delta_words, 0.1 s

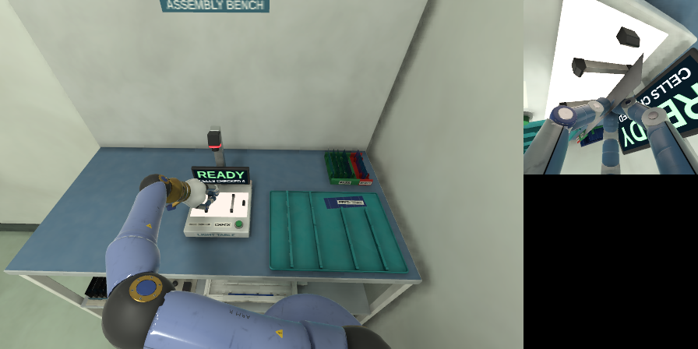R -172 646 527, 39 76 52, 1 -57 82, 2, tips 0 -9 147, 7 5 148, -9 5 147. Base. Head 0 46. Camera 738, 0 72 70, 100 0 0

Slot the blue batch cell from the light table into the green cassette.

R right 1 up 10 near 3 close 2t500508496i493495495m508496496 B500500500
